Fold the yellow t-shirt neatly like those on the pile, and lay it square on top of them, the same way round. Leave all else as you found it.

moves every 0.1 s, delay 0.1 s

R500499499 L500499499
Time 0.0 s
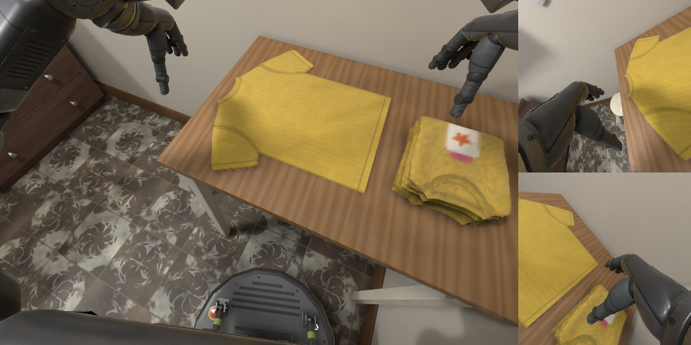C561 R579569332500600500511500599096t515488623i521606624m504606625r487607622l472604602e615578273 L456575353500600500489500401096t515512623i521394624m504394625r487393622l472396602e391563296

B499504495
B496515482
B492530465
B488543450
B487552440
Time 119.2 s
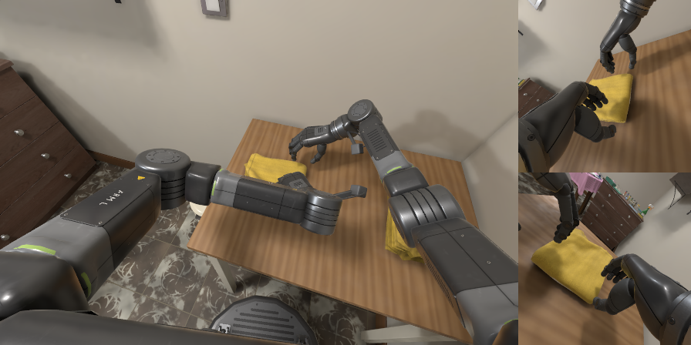C553 R537645375484599502402484513046t515516624i521578625m504578625r487578622l473580609e574594298 L527641337505598519534516407046t515484624i521422625m504423625r487422622l472420609e455590315

R502505497500499500500 L502505501502488499500
R502504497500498500500 L501506501501489499500
R502504497 L501507502501491500500
R501503498501499500500 L501508502501492500500
R501504498 L500508502500492500500e510503496
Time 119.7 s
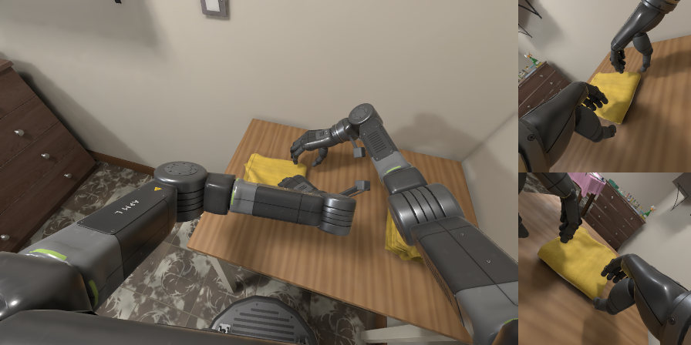C553 R539648375484599502402484511046t515516624i521578625m504578625r487578622l473580609e573594299 L528645339502598522553518417046t515484624i521422625m504423625r487422622l472420609e463594311

R501504498500499501500 L499508501500493500500e509502496
R500503498 L500507501500493500500e508503495
R499502499 L500506501500494500500e508503495
L499504500
hold
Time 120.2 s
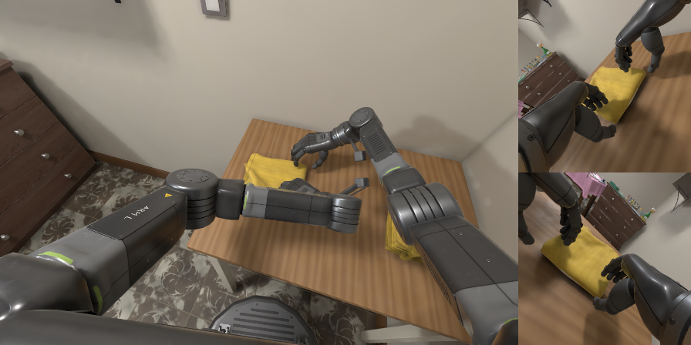C553 R539650374483598502402483510046t515516624i521578625m504578625r487578622l473580609e573594299 L529650340499598522564518425046t515484624i521422625m504423625r487422622l472420609e468596308

hold
hold
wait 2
L498498501
R498498499
hold
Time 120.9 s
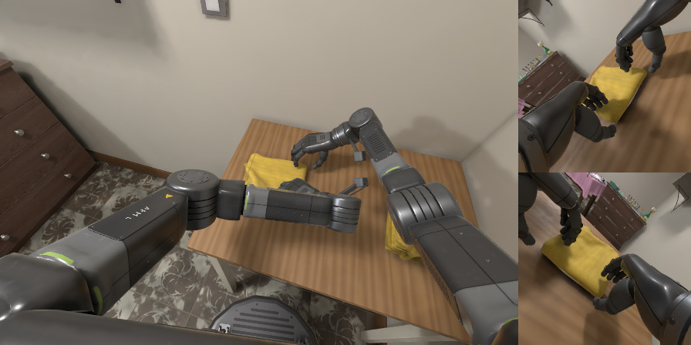C553 R539650374483598502402483510046t515516624i521578625m504578625r487578622l473580609e573594299 L528650340498598522564518425046t515484624i521422625m504423625r487422622l472420609e468596308

hold
R499499499
hold
R499501499 L499501499500499499500
R499503499 L499504499
R499504499 L499505499
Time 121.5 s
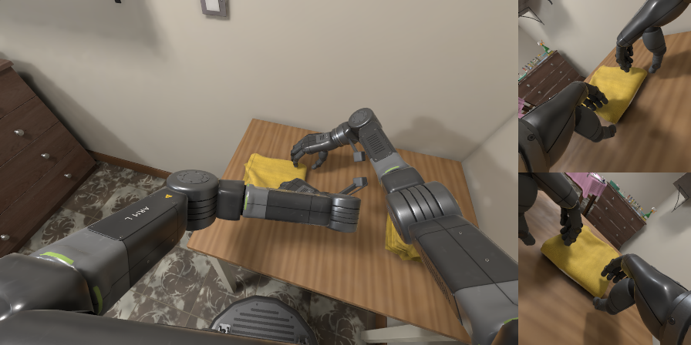C553 R539651374483598502402483510046t515516624i521578625m504578625r487578622l473580609e572593299 L528651340499598522564518425046t515484624i521422625m504423625r487422622l472420609e468596308

R499505499 L499505499
R499506499500499500500 L500506500
R499507498 L500507500
R499506498 L499507499
R499506498 L499506499
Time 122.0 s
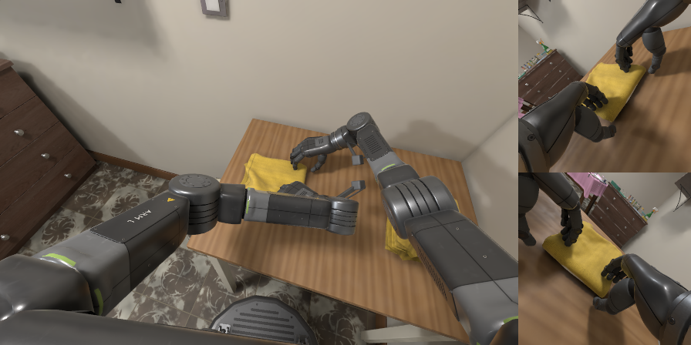C553 R539655374483598502402482509046t515516624i521578625m504578625r487578622l473580609e570591301 L529655340499598522565517426046t515484624i521422625m504423625r487422622l472420609e468598307

R499504499 L499505499
R499504499 L499504499
L499502500
hold
Rm500499500
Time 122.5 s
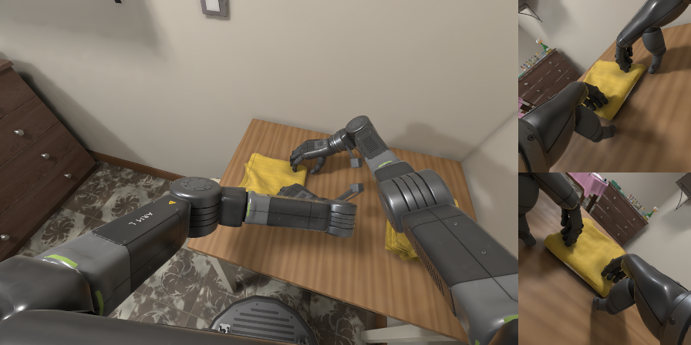C553 R539657374482598502402482509046t515516624i521578625m504578625r487578622l473580609e568589303 L529657340499598522565517426047t515484624i521422625m504422625r487422622l472420609e469599306

L499499499500500499500
Rt499499500
Rm501500500
Rt499501500i500498500m501498500r500499500l500499500 Lt500498500i500501500m500501500r500502500l500501500
R499498498t500504500m500499500r500494500l500494500 L499499500t500496500i500502500r500505500l500505500
Rt501509499i499496499m500497499 L500499501500501501500t500499500i500501500r500501500l500501500
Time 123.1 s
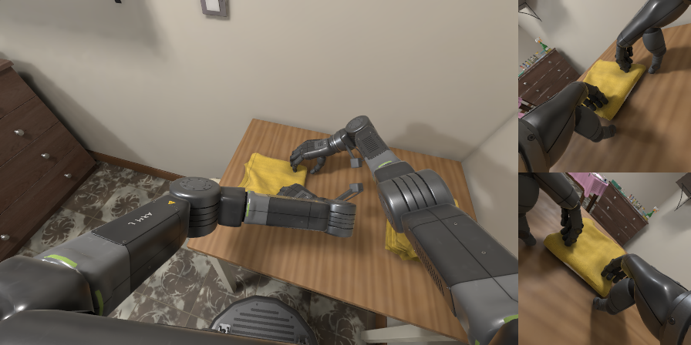C553 R539657374483598502402482509045t515517624i521577625m505577625r487577622l473579609e568589303 L529657340500598522565517426045t515483624i521423625m504423625r487423622l472421609e469599306

R499498498t501514498i499493499m500496499r500495500l500495500 Lt500499500r500503500l500504500
R499498498t500499500i500499500m500499500r500499500l500499500 L501498500t500494499i500503500m500502500r500504500l500504500
Rt499496501m500499501r500499500l500499500 Lt500497500i500504500m500503500r500503500l500503500
R500498498t500500501i500499500m500499500r500498500l500498500 L501499500t500496500i500505500m500504500r500503500l500503500
Rt500499500i500500501m500499500r500499500l500499500 L501499501t500497500i500505500m500504500r500503500
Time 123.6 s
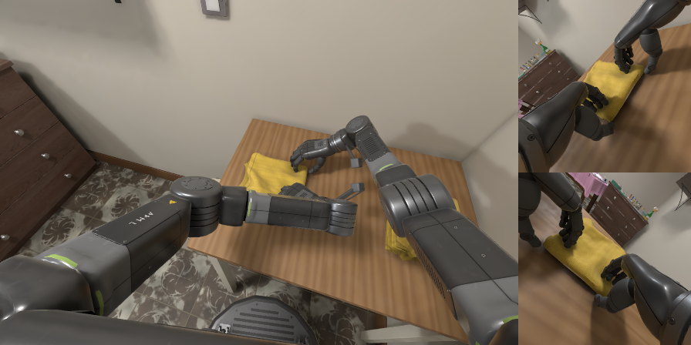C553 R539657374483598502402483509037t515522624i521573625m504575625r487571622l473574609e569591302 L529657341499598522564518425038t515478624i521426625m504425625r487428622l472426609e469599306

Rt500504500i500496500m500495500r500497500l500497500 Li500505500m500504500r500504500l500504500
R499498498i500496500r500497500l500497500 L500499500t500497500i500505500m500504500
R499498497t500504500i500495500m500495500r500496500l500496500 L501499500t500497500i500505500m500504500r501504500l500504500
Rt500504500i500496500m500495500r500497500l500497500 Lt500497500m500505500
Ri500495500m500495500r500496500l500496500 L501499500t500497500i500504500m500505500r500504500l500504500
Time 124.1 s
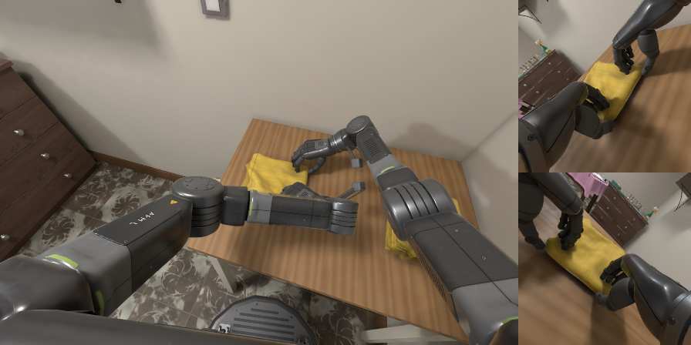C553 R539657373483598502402483509027t515527624i521568625m504569625r487567622l472569609e570592301 L530657341499598522564518425026t515474624i521434625m504431625r488433622l472432609e470599306

Rt500504500i500495500m500495500 L501499501t500497500m500505500r500503500
R500499498t500502500i500498500m500499500r500496500l500496500 Lt500496500i500504500m500505500r500504500l501504500
Rt500509498i500495499m500497499r500496500l500496500 L500499500t500496500i500504500m500505500r500504500
Rt501515495i500492497m500495498r500496500l500496500 L501499500t500496500i500505500m500505500r500504500l500504500
R499498498t501516495i500492497 L501499500t500496500m500505500r500503500
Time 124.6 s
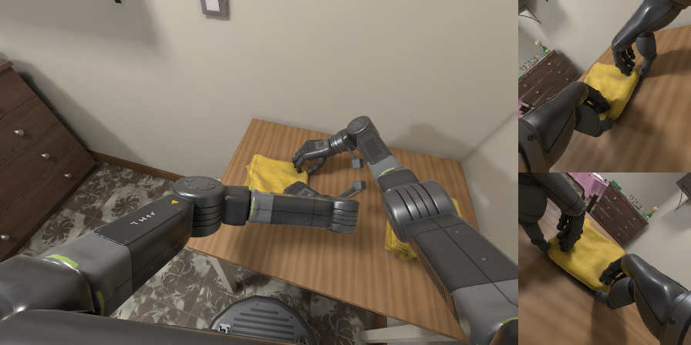C553 R539657373483598502402482509014t515533623i521562625m504564625r487561622l472563609e570593300 L531657342499598522564518425016t515469624i521439626m504438626r488439622l473437609e471598306

Rm500496499l500498500 L501499500t500496500i500504500m500506500r500504500l500504500
R501499498i500496499r500499500 L501499500t500495500i500506500m500506500r500506500l500506500
R501499498i500495499r500499500 L501499499t500495500i500507499m500506499r500506500l500506500
R501499498m500497499l500499500 Lt500494500i500508499m500507499r500506500l500506500
Rt500507498i499494499r500498500 Lt500493499i500508498m500507499r500506500l500506500
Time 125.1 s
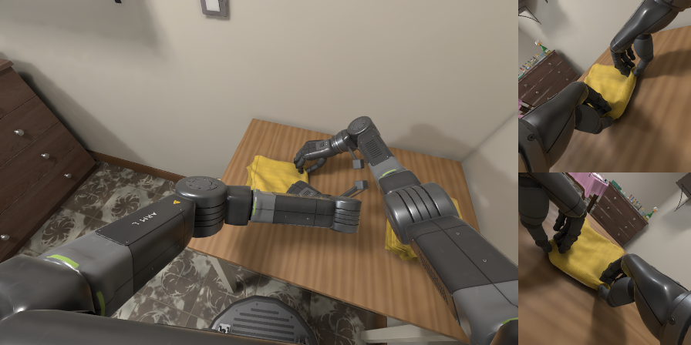C553 R540657372483598502402482509003t516541621i521559624m504561624r487558622l472560609e571594299 L532656342499598522564518425006t515466625i522445626m504445626r487446622l472445610e472598306

Rm500497499l500499500 Lt500493499i499508498m500506499r500506499l500506500
Rm500497499l500498500 Lt500496499i499503499m500507499
Rt501508497i500493498m500496499r500498500 Lt500488497i499507498m500503498
Lt501481494i499511496m501505497r500501500
R499499499500501499500t501509497 Lt502475491i499514495m501506496
Rl501499500
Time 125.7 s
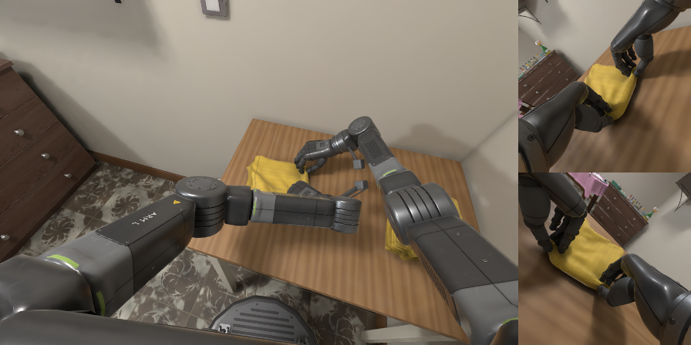C553 R540657372483598502402482509003t516541622i521558625m504560624r487556622l472558609e571594299 L532656342499598522564518425003t515465626i522446627m504448626r487453621l472451610e472598306

R499499499500500500500m500496499
Rr500499500 Li497513495
Rt500510497i500492498l500499500
hold
Rm500496499r500499500
R499498499t501511496i499492497m500495499l500499500 L499499500500500499500
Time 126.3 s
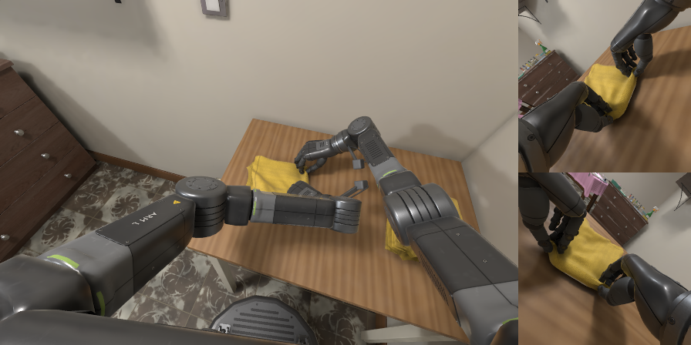C553 R540657373483599502402483509002t516541623i521558625m504559625r487555622l473556609e572594299 L532656342499598522564518425002t515465625i522447627m504449626r487453621l472451610e472598306

R497495499499500498500i499491497r500498500 L497496500500500498500
R495492500499500497500t501512495m500495498l500498500 L495492500500500497500
R494489501499500496500 L494489501499500496500e488495508
R495487501499501495500m501495498 L494488501499501495500
R495486501499501495500 L494488501499501495500
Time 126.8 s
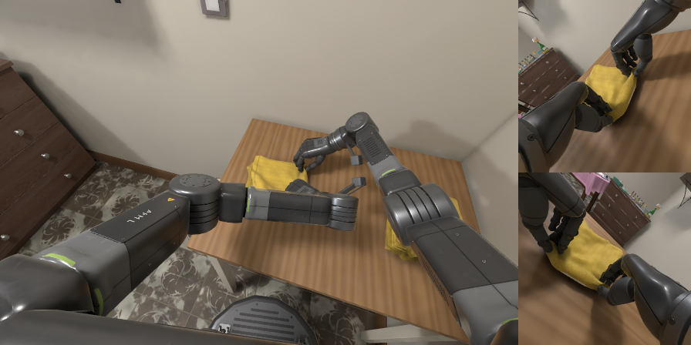C553 R539654373487599500401487510001t516541623i521558625m504558625r487553622l472554609e571594299 L530654343503598521564514425002t515464625i522447627m504449626r487453621l472451610e468597308

R495486500499501495500 L494486500498501496500
R494485501499501496500 L493485500498501496500
R495485501499501496500 L492485501499501495500
R495483501499501496500 L493484501499501496500
R496483501499502496500 L494484501499502497500
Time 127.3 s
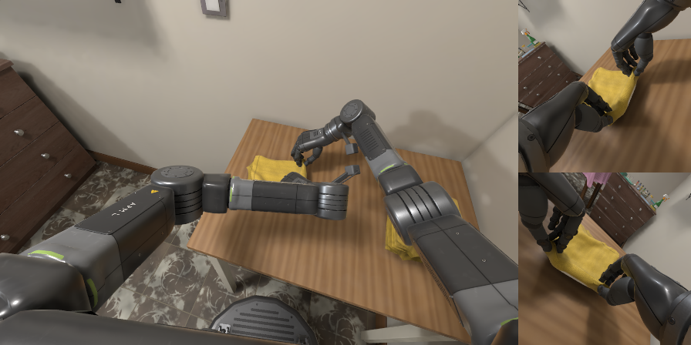C553 R537647374495600498401495512001t516541623i521557625m504558625r487553622l472554609e572594299 L528647343512597519564507423002t515464625i522447627m504449626r487453621l472451610e460596311

R497482500499502497500 L495483501499502497500
R497482499499502499500 L495482500499502498500e491491507
R499481499500502499500 L495481500500502499500
R500480499500503499500 L496481500500503500500
R500479499500504500500 L496480500500503500500
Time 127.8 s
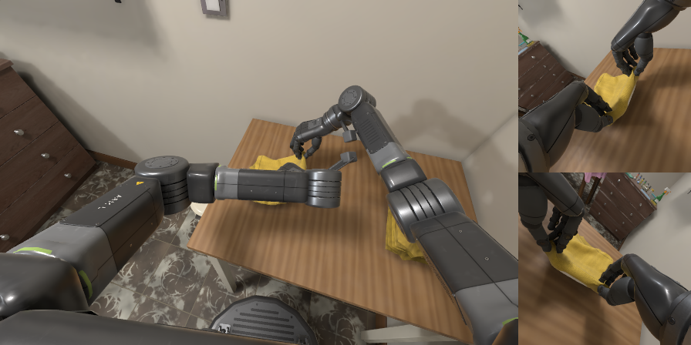C553 R536638374500600497401500515001t516541623i521557625m504558625r487553622l472554609e573592300 L525638344517597517561503421002t515464625i522447626m504449626r487453621l472451610e454592314

R499478498500504501500 L496478499500504500500
R500478497500504500500 L496478499500504500500
R501479498500504500500 L495479500500504500500
R500487499500503500500 L497487499500503500500
R499495499
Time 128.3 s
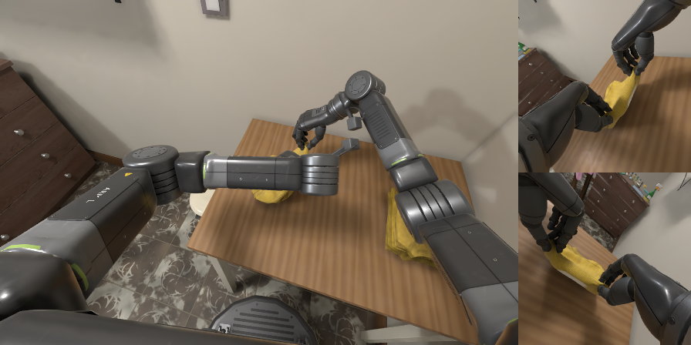C553 R536627374499600497403500523001t516541623i521557625m504558625r487553622l472554609e577592299 L523627344518597516555503417002t515464625i522447626m504449626r487453621l472451610e450588317

hold
hold
L499499499
R499496498 L498496499500501500500e499495502
R500488497500502500500 L497488500500503500500e495489505
R501481496500505500500 L496480500500505500500e492480509
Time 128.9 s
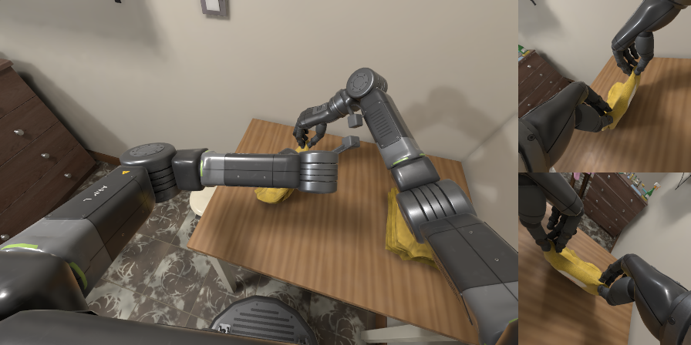C553 R536625373499600497403500524001t516541623i521557625m504558625r487553622l472554609e577592299 L523625344518597515554503416002t515464625i522447626m504449626r487453621l472451610e450586317

R502478496500506500500 L495477499500506501500e492476510
R502478496500506500500 L495478499500507501500e490473510
R502479496500506500500 L495479500500507500500e490474508
R502481496500507500500 L496480500500506500500e489478506
R504482495500507500500 L497482499500506500500e492479505
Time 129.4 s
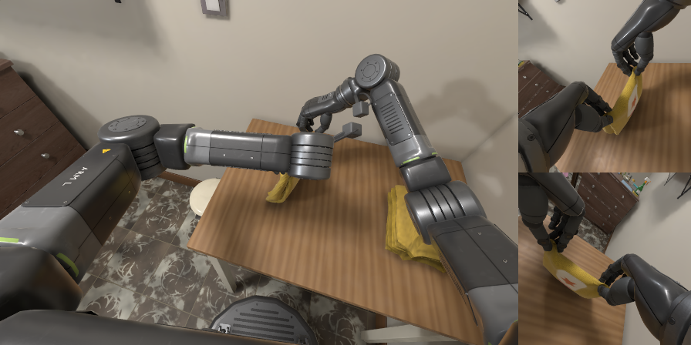C553 R537615372499600497406500534001t516541623i521557625m504558625r487553622l472554609e581591298 L521614344519597514544504410002t516464625i522447626m504449626r487453621l472451610e445574322

R506482494500507501500 L499483498500507500500e492477505
R507483493501507501500 L501483498500508501500e495480504
R509483492501507501500 L503482497501508501500
R512484491501508501500 L505483497501508501500
R514484491502508502500 L506484496501508502500
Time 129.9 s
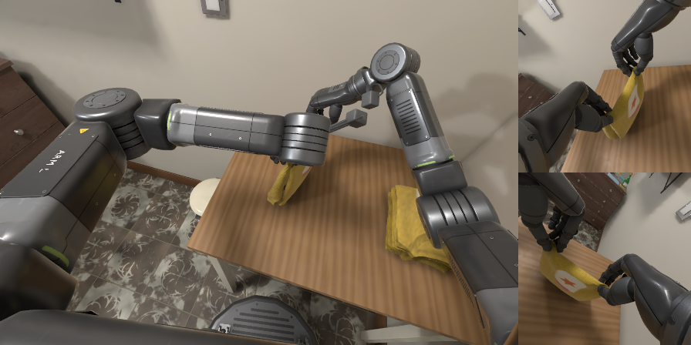C553 R540606369498600498411499545001t516541623i521557625m504558625r487553622l472554609e585592296 L521606344520597512533505406002t516464626i522447626m504449626r487453621l472451610e442563324

R515485490502508502500 L508485495502508502500
R516485489502508502500 L510485495502508502500
R516486488502508502500 L510486496502508502500
R517487488501508502500 L510487495502508502500
R517488488501507502500 L510488495503508502500
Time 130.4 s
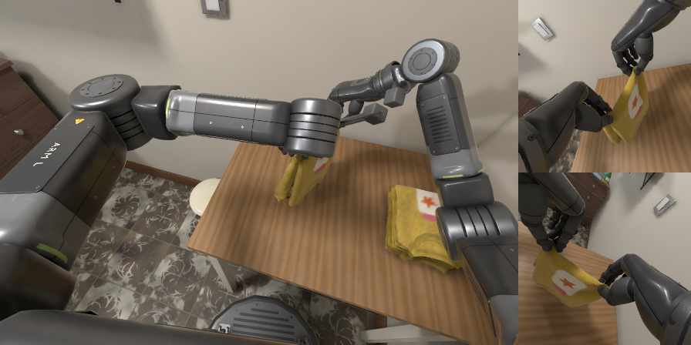C553 R549598364494600503420493559001t516541623i521557625m505558625r487553622l472554609e593595290 L526598342517598512517509402001t516464626i522447627m504449626r487453621l472451610e444558325

R516489488502507502500 L510489495503508501500
R515491489502508501500 L510491495502507501500
R514492489502507501500 L510491495502507501500e506491500
R513492489502507501500 L509492495502507501500
R513493489501507501500 L508493495501507501500
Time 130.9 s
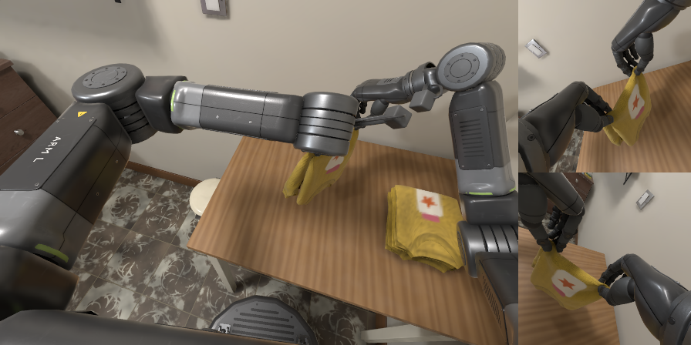C553 R559593358491599508429488570001t516541623i521557625m505558625r487553622l472554609e600597283 L532593340516598514502513401001t517464625i522447627m504449625r487453621l472451610e448554325

R513494489501506501500 L508494495501506501500
R513493489502506501500 L509493495502506501500
R513494488502506501500 L510494495502506501500
R513494488501506501500 L510494495502506500500
R513494489501505500500 L510495494502506500500
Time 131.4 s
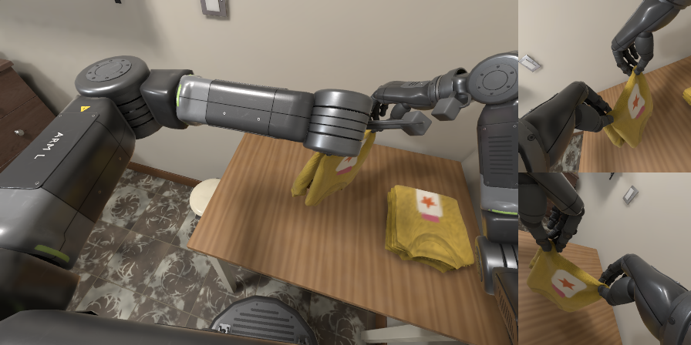C553 R566590353490599512439484578001t515541623i521557625m505558625r487553622l472554609e605599277 L538590338516598514490516402001t517464625i522447627m504449625r487453621l472451610e451552325

R512495489501505500500 L510495494502506500500
R512496489502505501500 L509495495501505501500
R512496489502505501500 L509496495501505501500
R512496490501505500500 L509496494502505500500
R511496490501505500500 L509497494502505500500
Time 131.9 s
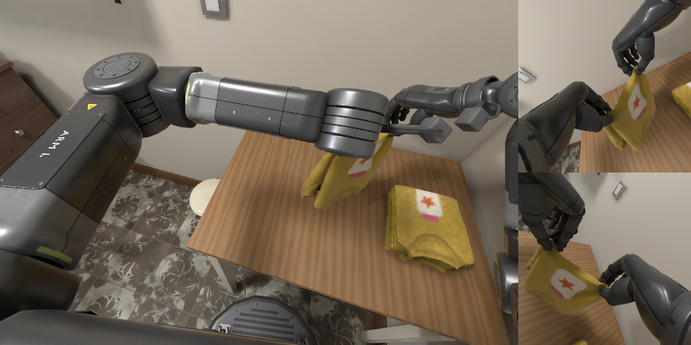C553 R574588348490598516447481583001t515541623i521557625m505558625r487553622l472554609e610600270 L544588335516598515480519404001t517464625i522446627m504449625r487453621l472451610e454551325

R510497490501504500500 L509497495501504500500e507495499
R510497491501504500500 L508497496501504500500
R509497491501504500500 L508497495501504500500
R508498491501504500500 L507499495501504500500
R508498492501503500500 L507499495501503500500
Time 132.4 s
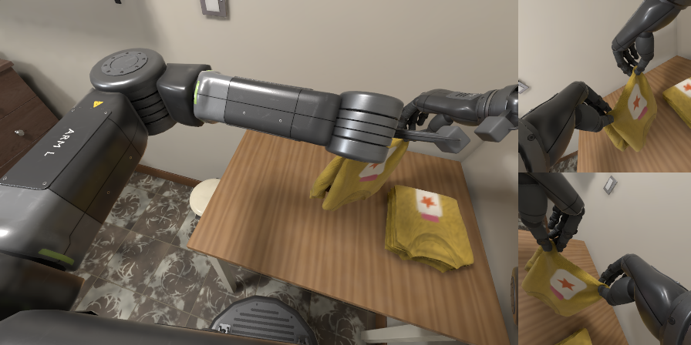C553 R580587343491598519454479586001t515541623i521557625m505558625r487553622l472554609e613601264 L549587333517597517472521406001t517464625i522446627m504450625r487453621l472451610e457549325

R507498493501502500500 L505499496501502500500
L502498497501502500500
R500499498500501500500 L500498499
L499499500500500500500
hold
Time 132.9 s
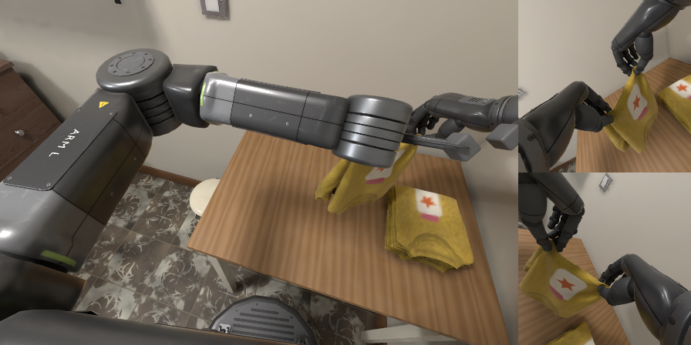C553 R583587341491597520458478588001t515541623i521557625m505558625r487553622l472554609e614601260 L552587332517597517468522408001t518464625i522446627m504450625r487453621l472451610e459549324

hold
hold
hold
hold
hold
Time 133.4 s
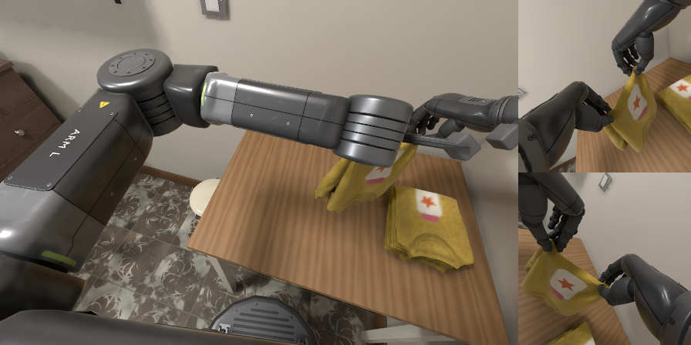C553 R583587341491598520458478588001t515541623i521557625m505558625r487553622l472554609e614601260 L552587332517597517468522408001t518464625i522446627m504450625r487453621l472451610e459549324

hold
hold
hold
hold
hold
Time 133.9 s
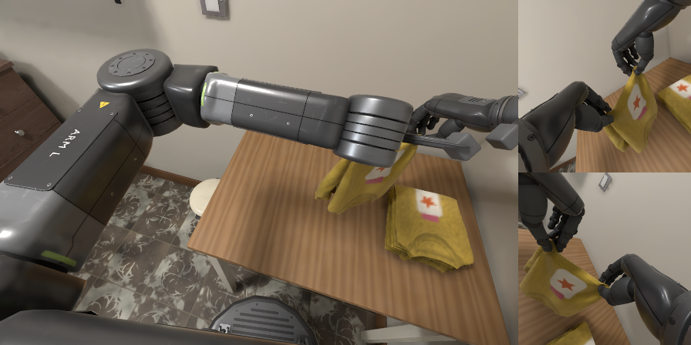C553 R583587341491598520458478588001t515541623i521557625m505558625r487553622l472554609e614601260 L552587332517597517468522408001t518464625i522446627m504450625r487453621l472451610e459549324

hold
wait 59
Re492507506
Re483513512
Re478514514 L498498499
Re481511512
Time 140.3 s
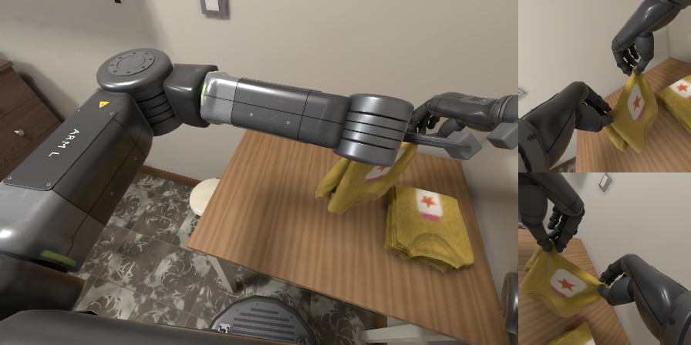C553 R583587341491597521458478588001t515541623i521557625m505558625r487553622l472554609e611604263 L552587332517597517468522408001t518464625i522446627m504450625r487453621l472451610e459549324

hold
hold
hold
R499499499
hold
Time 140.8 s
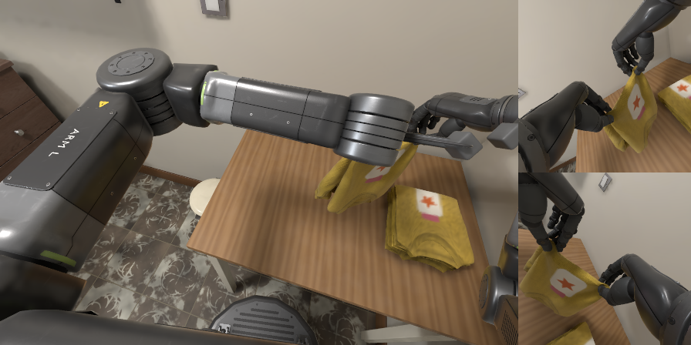C553 R583587340491597520458478588001t515541623i521557625m505558625r487553622l472554609e606607266 L552586332517597517468522408001t518464625i522446627m504450625r487453621l472451610e459549324

hold
hold
B500500498
B500500496
B500500495
B501501494
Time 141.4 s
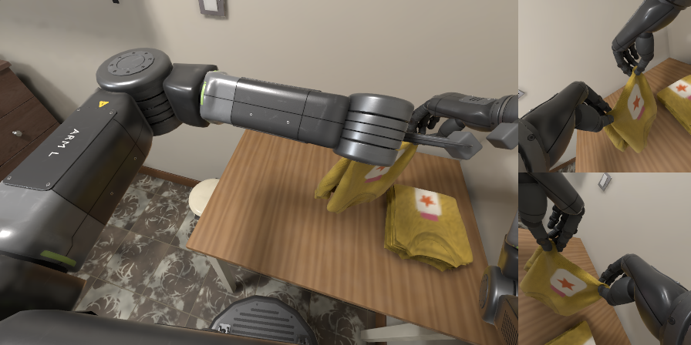C553 R583587341491598520458478588001t515541623i521557625m505558625r487553622l472554609e606607266 L552586332517597517468522408001t518464625i522446627m504450625r487453621l472451610e459549324

B501501492
B500501490
B500501489
B501501488
B501500486
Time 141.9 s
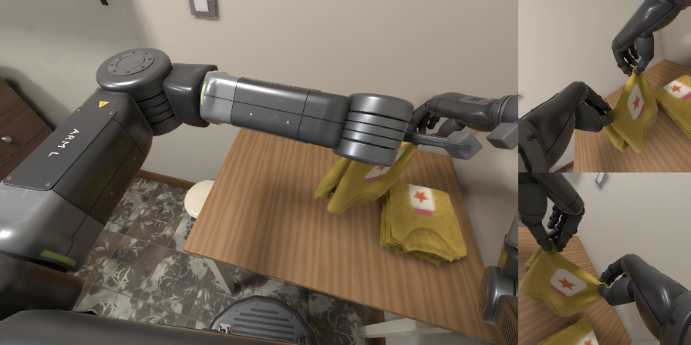C553 R583587341491598520458478588001t515541623i521557625m505558625r487553622l472554609e606607266 L552586332517597517468522408001t518464625i522446627m504450625r487453621l472451610e459549324

B501500485
B501501484
B501502483
B501501481
B501501480
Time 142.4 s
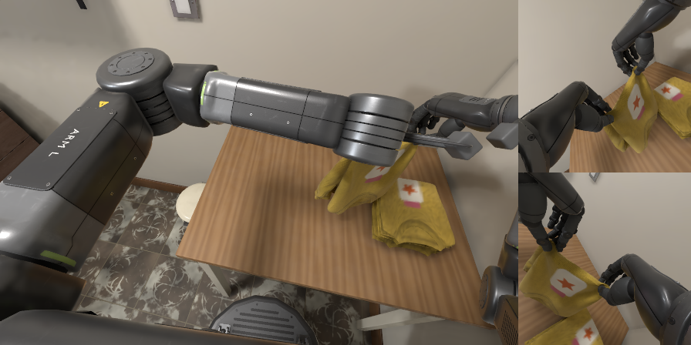C553 R583587341491598520458478588001t515541623i521557625m505558625r487553622l472554609e606607266 L552587332517597517468522408001t518464625i522446627m504450625r487453621l472451610e459549324

B501501480
B501502479
B501502478
B502501477
B502501477
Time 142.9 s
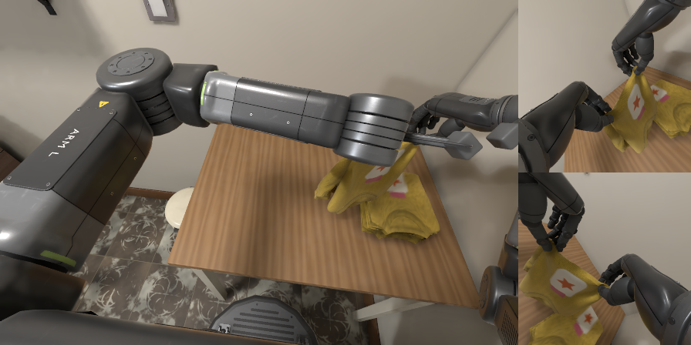C553 R583587341491598520458478588001t515541623i521557625m505558625r487553622l472554609e606607266 L552586332517597517468522408001t518464625i522446627m504450625r487453621l472451610e459549324

B501502477
B501502477
B501501476
B501501476
B502502476
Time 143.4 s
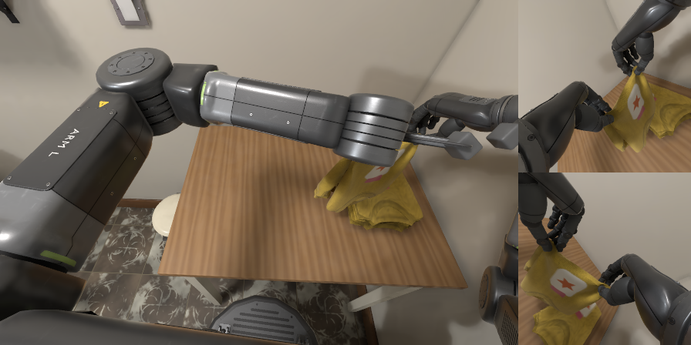C553 R583587340491598520458478588001t515541623i521557625m505558625r487553622l472554609e606607267 L552586332517597517468522408001t518464625i522446627m504450625r487453621l472451610e459549324

B502502476
B501501477
B501501477
Rt502512496 B501501477
B501502477
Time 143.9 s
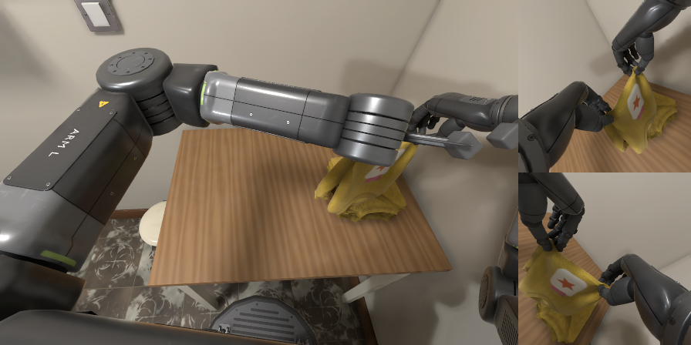C553 R583587341491598520458478588001t515541623i521557625m505558625r487553622l472554609e606607266 L552586332517597517468522408001t518464625i522446627m504450625r487453621l472451610e459549324

B502502477
Ri499491497m500495498r500499500 B502501478
B501501480
Rt502512495l500499500 B501501481
Ri500490497 B501501482
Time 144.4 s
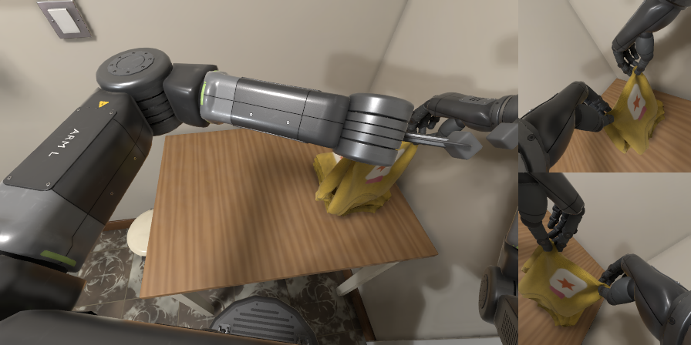C553 R583587341491598520458478588001t515542623i520557625m504558625r487552622l472554609e606607266 L552587332517597517468522408001t518464625i522446627m504450625r487453621l472451610e459549324

B501501482
Rt502513495m500494498 B501501483
B501501485
Rr500499500 B501501486
B501501487
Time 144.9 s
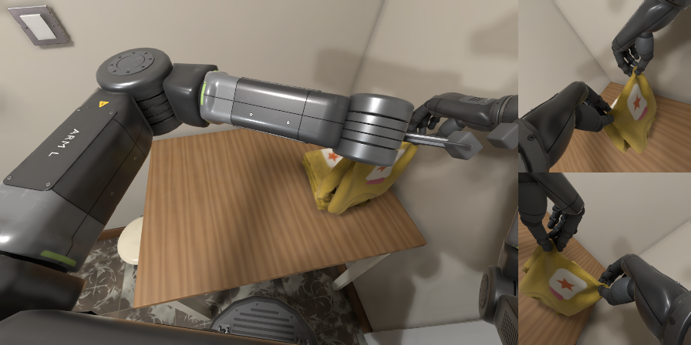C553 R583587341491598520458478588001t515541623i521557626m504557626r487552622l472553609e606607266 L552586332517597517468522408001t518464625i521446627m504450625r487453621l472451610e459549324

Rt502514495i499490496 B500501489
B500501491
B500501492
Rl500499500 B501500493
B501500494
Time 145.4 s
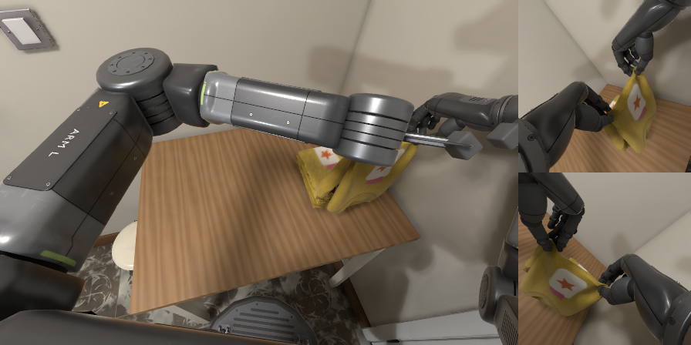C553 R583587341491598520458478588001t515541623i521556626m504557626r487551622l472553609e606607266 L552586332517597517468522408001t518464625i521446627m504450625r487453621l472451610e459549324

hold
B500500498
hold
hold
hold
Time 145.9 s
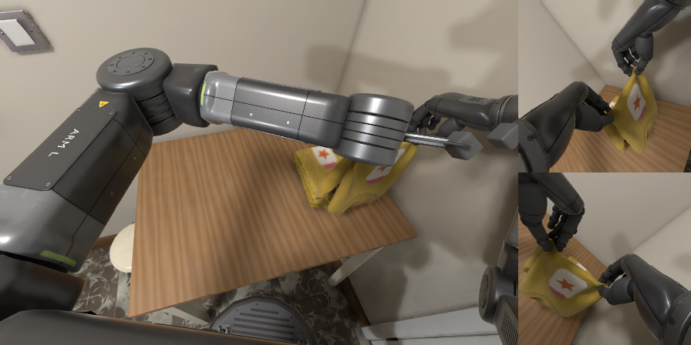C553 R583587341491598520458478588001t515541623i521556626m504557626r487551622l472552609e606607266 L552586332517597517468522408000t518464625i521446627m504450625r487453621l472451610e459549324

hold
Rm500494497
hold
hold
hold
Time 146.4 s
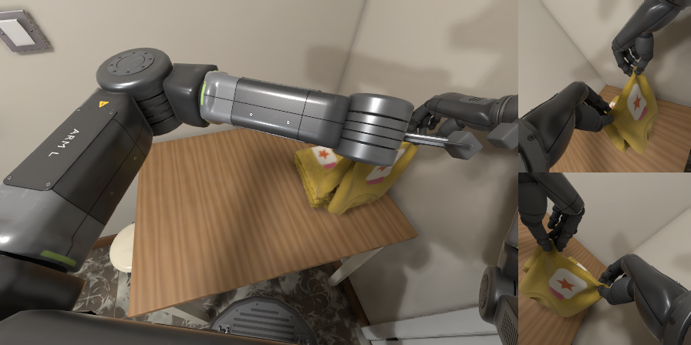C553 R583587341491598520458478588001t515541623i521557626m504557626r487551622l472552609e606607266 L552586332517597517468522408000t518464625i521446627m504450625r487453621l472451610e459549324

hold
hold
hold
hold
hold
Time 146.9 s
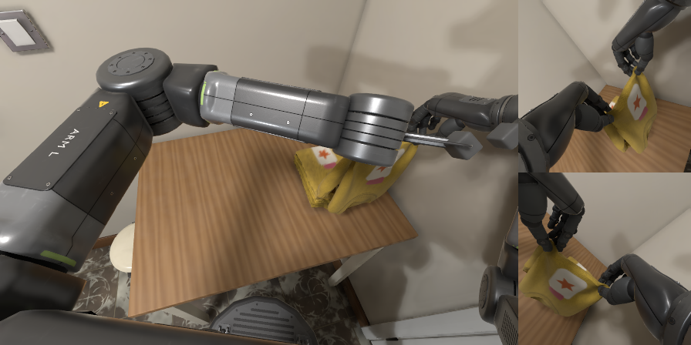C553 R583587341491598520458478588001t515541623i521557626m504557626r487551622l472552609e606607266 L552586332517597517468522408000t518464625i521446627m504450625r487453621l472451610e459549324

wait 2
R499499497 L500499497
R500500496 L501500496
R502500495 L502501495
R502500494500501500500 L502501495
R502500494 L501501495
R502501495 L501501495500501500500
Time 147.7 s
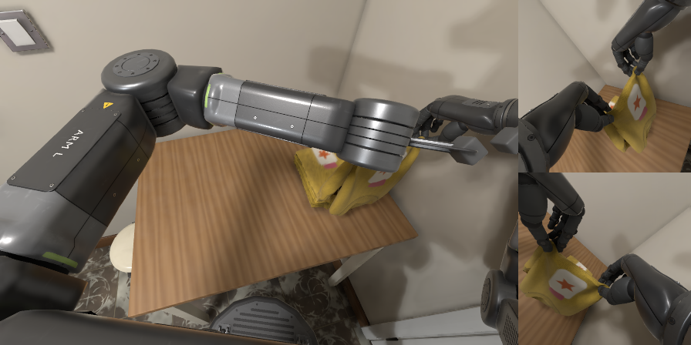C553 R584587339491598520458478588001t515541623i521557626m504557626r487551622l472552609e606607264 L553587330517597517468522408000t518464625i521446627m504450625r487453621l472451610e461549324

R501501495 L501500495
R501500496 L501500496
R500499497
hold
L499499499
